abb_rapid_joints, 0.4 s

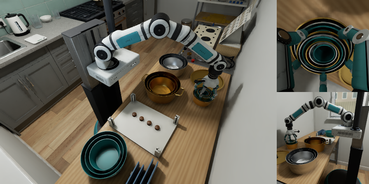R joints -29 58 66 0 55 -52, 654 329 89, 0 0 -100, 16 99 0, 103, tips 0 -59 146, 56 -18 146, 35 48 147, -34 48 146, -56 -18 146. Torso joints 763. Base. Camera 706 -472 835, -43 52 -74, 79 61 -3
MoveAbsJ [-28.8,58.5,66.2,0.2,55.1,-52.0], vmax, fine, tool0;
g_MoveTo 102.7;
Set_thumb [0.0,-59.4,146.4];
Set_index [56.2,-18.4,146.5];
Set_middle [35.0,48.2,146.6];
Set_ring [-33.9,48.3,146.4];
Set_little [-55.6,-18.0,146.4];
Set_torso [762.9];
Set_base [0.0,0.0,0.0];

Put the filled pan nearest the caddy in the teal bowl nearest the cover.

MoveAbsJ [-28.8,59.0,66.0,0.2,54.8,-52.1], vmax, fine, tool0;
g_MoveTo 88.1;
Set_thumb [0.0,-43.4,144.4];
Set_index [30.2,-8.4,141.5];
Set_middle [19.0,25.2,141.6];
Set_ring [-17.9,26.3,141.4];
Set_little [-30.6,-7.0,141.4];
Set_base [-0.1,0.0,0.0];
